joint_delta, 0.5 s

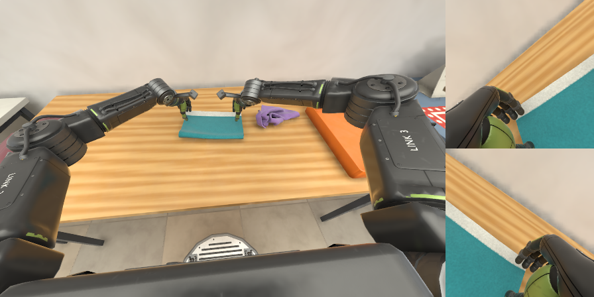R joints 95 27 -111 79 58 -49 74, 650 -118 73, 8 7 -99, 100 -4 8, 44, tips 15 17 124, 21 76 126, 4 76 125, -13 77 121, -27 79 109. L joints 81 26 -87 70 58 -51 45, 674 110 72, 7 -8 -99, -98 16 -8, 44, tips 15 -18 124, 21 -77 126, 4 -77 125, -13 -77 122, -28 -78 109. Torso joints 365. Base. Head -5 52. Camera 100 -7 526, 61 -5 -79, -9 -100 0

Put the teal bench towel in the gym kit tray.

R508544474696351419683501t500501500i500500500m500500500r500500500l500500500 L477600475722381490632501t500500500i500500500m500500500r500500500l500500500 B500500500
